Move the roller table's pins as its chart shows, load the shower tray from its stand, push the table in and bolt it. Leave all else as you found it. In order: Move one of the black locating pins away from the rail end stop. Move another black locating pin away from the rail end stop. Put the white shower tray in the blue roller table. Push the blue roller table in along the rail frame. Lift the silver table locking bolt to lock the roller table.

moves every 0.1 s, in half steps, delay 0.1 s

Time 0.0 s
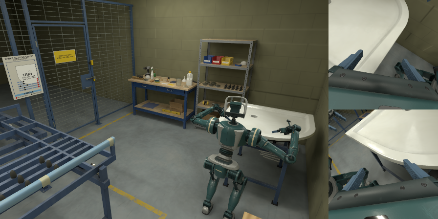C522 R784739709471557577595506530110e771759622 L688740789576564490487500401110e588751805

hold
R500496500 L500496500
R500486500e500486500 L500486500e500486500
R500472500e500472500 L500472500e498470500
R500460500e500462500 L500460500e500462500
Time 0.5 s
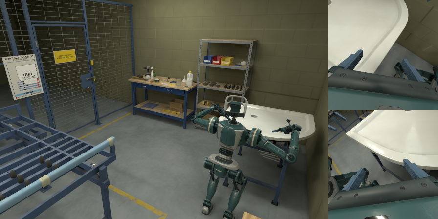C522 R784736710471557577595507530110e772758622 L689738789576564490487500401110e589750805

R500452500e502454500 L500452500e506458502
R500448500e502450500 L500448500e506454504
R500454500e502456500 L500454500e500456502
R500460500e500460500 L500460500e500460500
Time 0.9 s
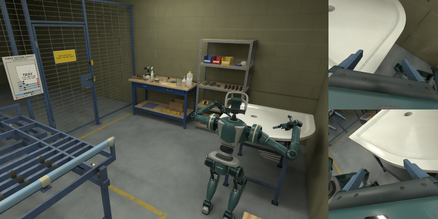C522 R784726709471557577595506530110e772748622 L688727789576564490488500401110e589741805

R500462500e500462500 L500462500e500460500
R500464500e500464500 L500464500e500462500
R500466500e500466500 L500466500e500466500
R500464500e500464500 L500464500e500466500
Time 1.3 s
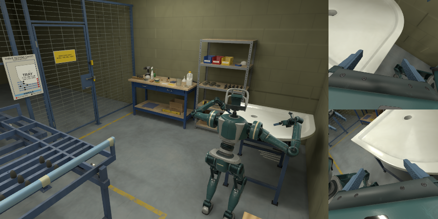C522 R784718709471557577595506530110e772740622 L688719789576564490488500401110e589732805

R500464500e498464500 L500464500e500464498
R500460500e500460500 L500460500e500460500
R500460500e500460500 L500460500e500460500
R500464500e498464500 L500464500e498462498
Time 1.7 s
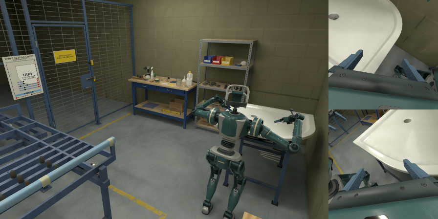C522 R784709709471557577595506530110e772731622 L688710789576564490487500401110e589724805

R500474500e494468498 L500474500e490464494
R500486500 L500486500e490476494
Le498492498
hold
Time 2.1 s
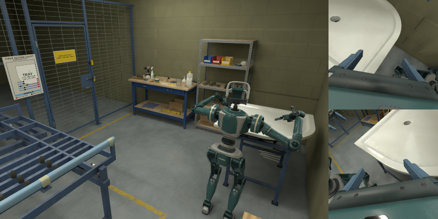C522 R784704709472557577595506530110e771725621 L688706789576564490488500401110e588716804

hold
hold
hold
B500501501
B500503504
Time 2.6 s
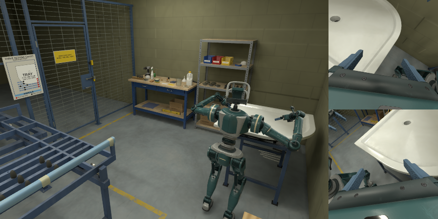C522 R784704709471557577595506530110e771725621 L688706789576564490488500401110e588717804

B500506508
B500509513
B501511517
B501514520
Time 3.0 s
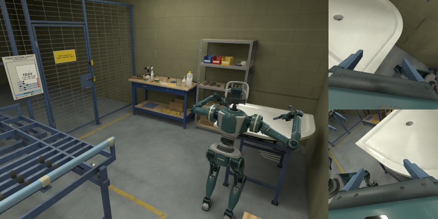C522 R782704714470557577594506533110e771725625 L684706790576564492490500401110e584717804

B501517524
B500520528
B500522532
B501524535
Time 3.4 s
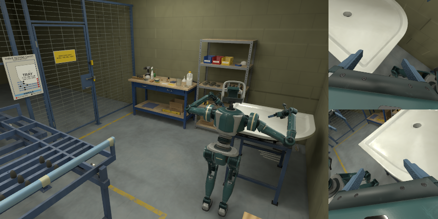C522 R773704729463557574591507540110e770725638 L669706797577564498498500400110e570717803

B501526538
B500529541
B500531544
B501533546
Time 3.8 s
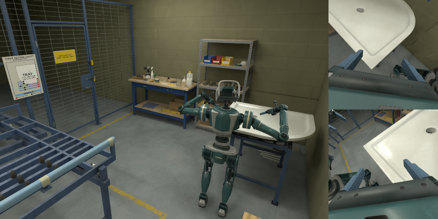C522 R761704746456557570587507550110e766725657 L651706804576564506509500400110e549717798

B501534548
B500535551
B500536553
B500537554
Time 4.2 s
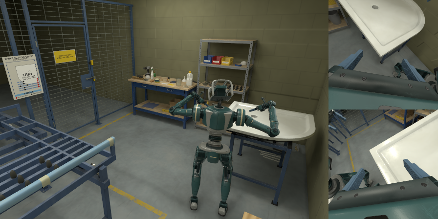C522 R737704772445557561577507563110e758725682 L618706810574564519525500403110e523717789

B500538555
B500539556
B500540556
B500540556
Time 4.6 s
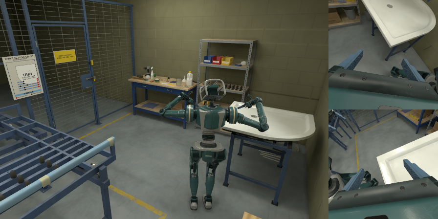C522 R709704793435557551565507575110e745725708 L585706810570564531541500409110e495717774

B500540557
B500539557
B500538555
B500538554
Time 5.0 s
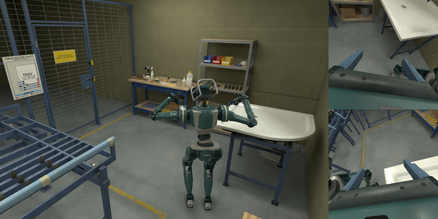C522 R676704809427557539551507586110e727725732 L552706805564564543556500417110e469717754

B500537553
B501536552
B501535550
B500533548
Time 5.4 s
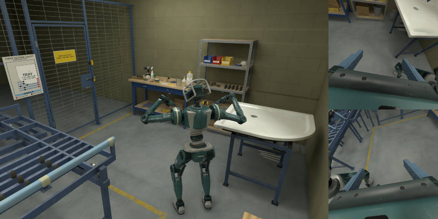C522 R644704819422557527537506593110e706725751 L522706795556564553569500427110e448717731

B500531545
B500530543
B501528540
B501526537
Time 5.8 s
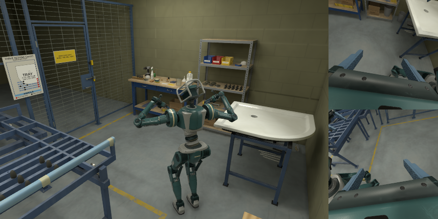C522 R619704823419557517525507597110e686725765 L501706785549564559577500436110e434717709

B501524534
B500521530
B500518526
B501516523
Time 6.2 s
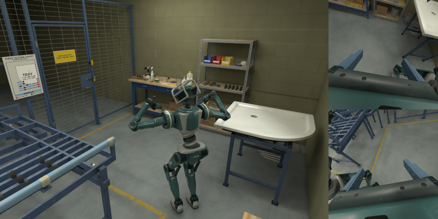C522 R595704824418557508514506599110e670725773 L482706772542564564584500446110e425717691

B501513520
B500511516
B500508511
B500505506
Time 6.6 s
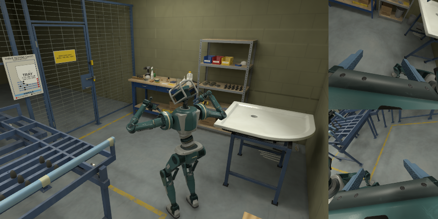C522 R583704824418557503508506599110e660725778 L473706766538564566587500450110e421717680

B501502503
B503499504
B508497511
B514495519
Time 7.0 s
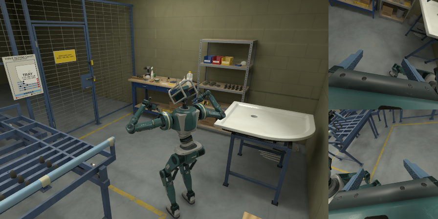C522 R581704825418557502507506600110e658725779 L472706765537564567588500452110e420717678

B521494528
B527492536
B532491543
B537489549
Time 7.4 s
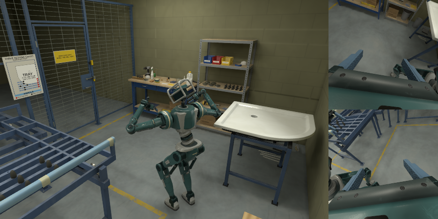C522 R567704837418557495498506600110e649725796 L464706767531564570592500460110e420717676

B542488556
B547487562
B550486567
B554486572
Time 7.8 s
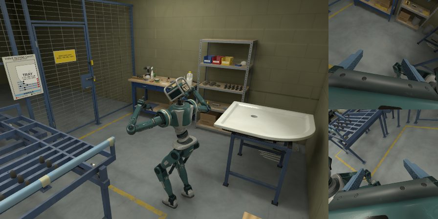C522 R537704857420557480480506598110e627725829 L448706770518564575597500477110e421717673

B557485576
B559485579
B560484580
B561484581
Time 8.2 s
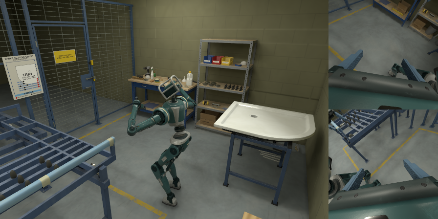C522 R493704874427557462458507590110e588725867 L427706769500564577600500500110e423717668

B562484582
B561484582
B560485580
B558485577
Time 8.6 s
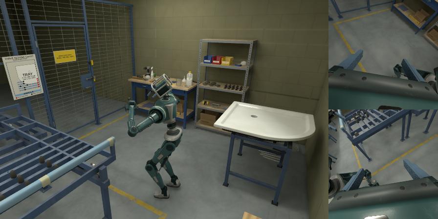C522 R443704881439557445437507577110e537725898 L405706762481564574597500525110e427717664

B556485575
B553485571
B549486566
B546488561
